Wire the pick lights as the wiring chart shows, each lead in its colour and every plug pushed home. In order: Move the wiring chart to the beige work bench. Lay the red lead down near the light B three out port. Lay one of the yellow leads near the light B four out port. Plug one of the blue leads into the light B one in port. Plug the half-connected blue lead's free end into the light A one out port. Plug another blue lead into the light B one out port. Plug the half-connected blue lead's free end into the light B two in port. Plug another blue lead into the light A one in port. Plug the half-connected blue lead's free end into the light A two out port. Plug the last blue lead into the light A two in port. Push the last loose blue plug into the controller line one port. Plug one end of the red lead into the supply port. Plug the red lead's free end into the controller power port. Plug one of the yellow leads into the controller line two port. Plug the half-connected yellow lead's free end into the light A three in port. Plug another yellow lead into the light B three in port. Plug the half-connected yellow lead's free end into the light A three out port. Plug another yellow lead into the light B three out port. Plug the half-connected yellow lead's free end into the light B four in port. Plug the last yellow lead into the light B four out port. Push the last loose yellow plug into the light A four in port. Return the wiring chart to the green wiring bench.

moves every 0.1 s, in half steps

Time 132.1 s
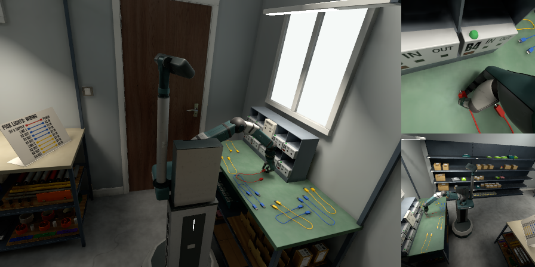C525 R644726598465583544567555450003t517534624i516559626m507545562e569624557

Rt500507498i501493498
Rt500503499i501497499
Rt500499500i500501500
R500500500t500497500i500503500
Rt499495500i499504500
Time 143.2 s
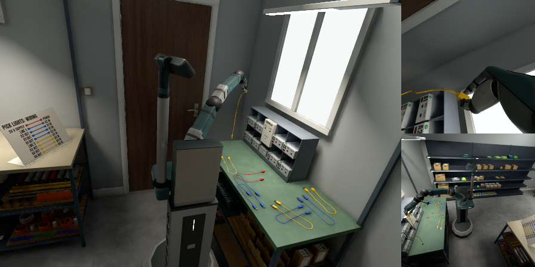C525 R601598687546585526520462590005t515532624i516558625m507545563e531601579

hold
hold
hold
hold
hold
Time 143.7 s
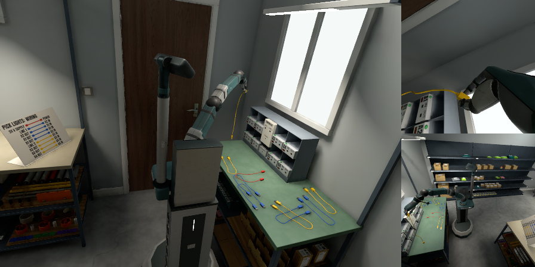C525 R601598687546585526520462590005t515532624i516558625m507545563e531601579

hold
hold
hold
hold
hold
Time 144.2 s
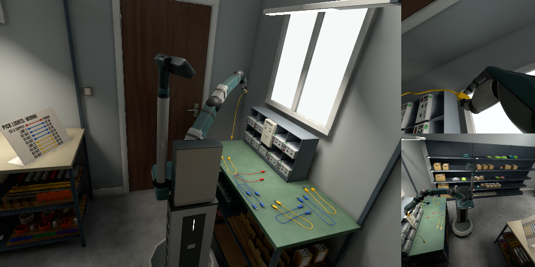C525 R601598687546585526520462590005t515532624i516558625m507545563e531601579

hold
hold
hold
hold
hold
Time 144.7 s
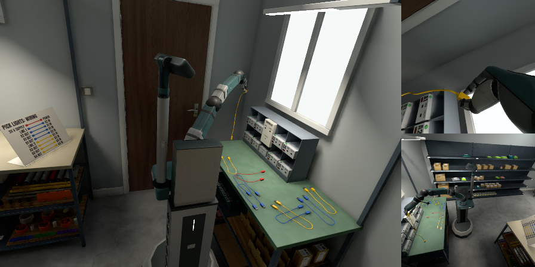C525 R601598687546585526520462590005t515532624i516558625m507545563e531601579

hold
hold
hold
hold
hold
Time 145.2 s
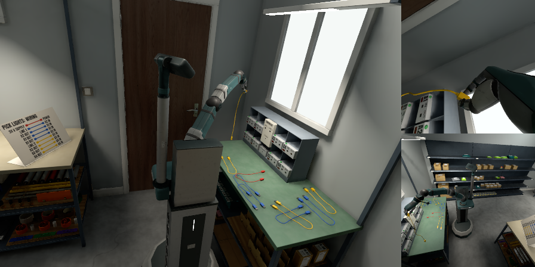C525 R601598687546585526520462590005t515532624i516558625m507545563e531601579

R516498468498502496500
R532496434496506493500
R538494407494508492500t501512497i501490497
R539500400491508492500t502514496i502488496
R543502392490510490500t502516495i503485495
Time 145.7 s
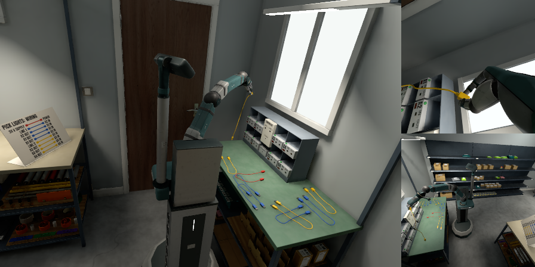C525 R610598666553583518523465591004t515533624i516558625m507545563e526590565

R549502387490510490500t502517494i503482493
R550500382488512492500t502520493i503480492
R549500384488512492500t503522491i504478490
R549502384488512492500
R550502385487514493500t503521492
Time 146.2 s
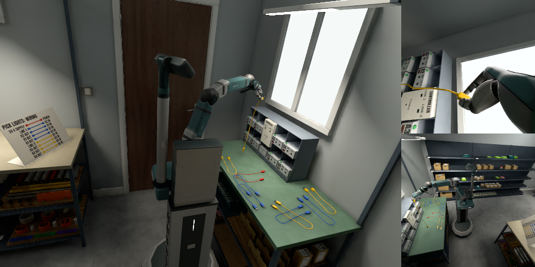C525 R623598635561579505530472591003t515533624i516558625m507545563e520582549

R551500384487514493500i504479491
R551500381487514493500
R550500382487514493500
R550500385487514493500
R551500384487516493500
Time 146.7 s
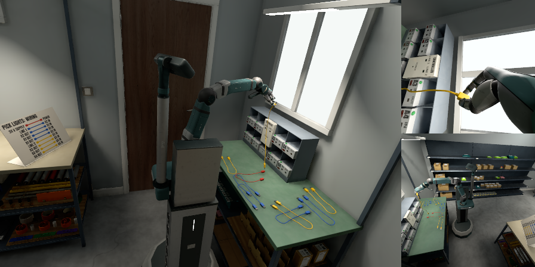C525 R636598604566574488540480589003t515533624i517558625m507545563e517579540

R553498382487516496500
R553498382487516496500
R553500382486516495500
R551500381484514496500
R550500382486514498500
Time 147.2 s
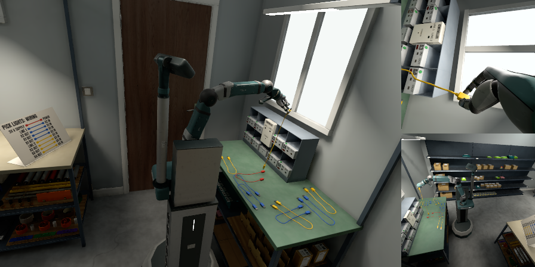C525 R649598572565569469551489585003t515533624i517558625m507545563e519579536

R550500382487516496500
R551500381486514498500
R553498382486514498500
R553500385487514499500
R546508395486512506500
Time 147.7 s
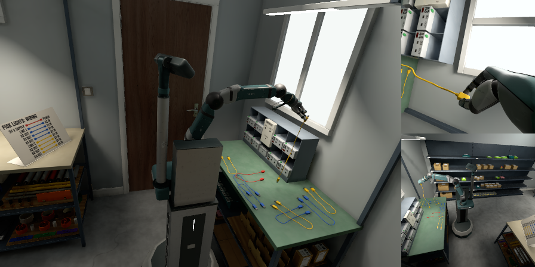C525 R662598541561564453562499578003t515533624i517558625m507545563e527582532

R538516410488510516500
R529532437490506529500
R517548464493502540500
R501562487497500547500t504522492
R486570503499500548500
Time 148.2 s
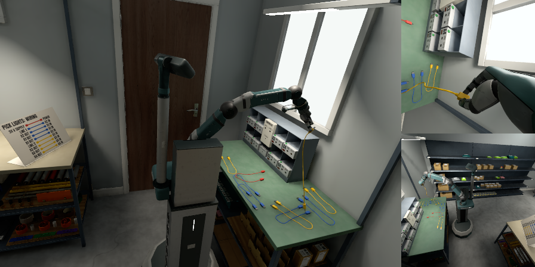C525 R666611530536577447560525576003t515533624i517558625m507545563e548592531

R476574513499498542500
R472576521498498534500
R465580525499498527500
R460584528499498521500
R459586530499498518500t504519493i502481492
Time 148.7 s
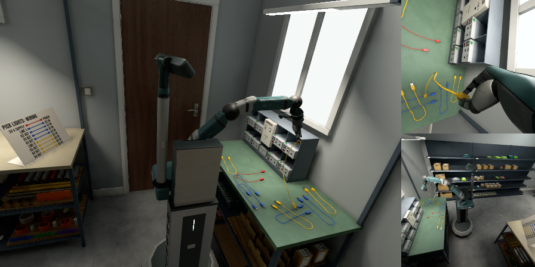C525 R656633536515583446549541577003t516533624i517558625m507545563e551595533

R459586532499498518500t504521492i503479491
R459586532499498518500
R459586532501496517500
R459588535499496516500
R460588534499498516500
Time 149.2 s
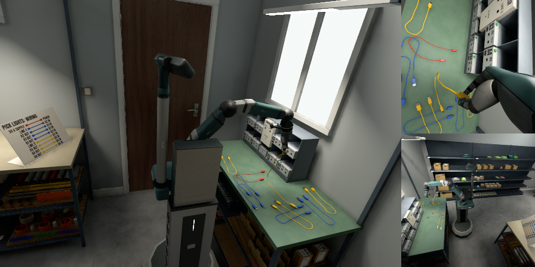C525 R644657544503584446540548578003t517533624i516558625m507545563e547592535

R463590531499498513500
R464590529499498513500
R466592528499498510500t502519493i504481492
R468592528499498507500t502521492i504479491
R478588523499498507500t502519493i502481492
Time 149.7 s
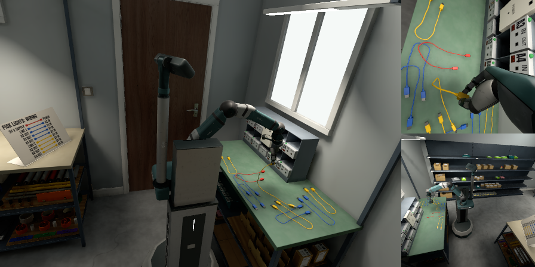C525 R635682552496584445533553578003t516533624i517558625m507545563e548594539

R492584520500498506500t503521492i500478490
R520580519499498504500t503515495i501485494
R547574517500500503500t503508498i496490496
R568568512t505509497i497489495
R575566507500502500500t504512496i501487495
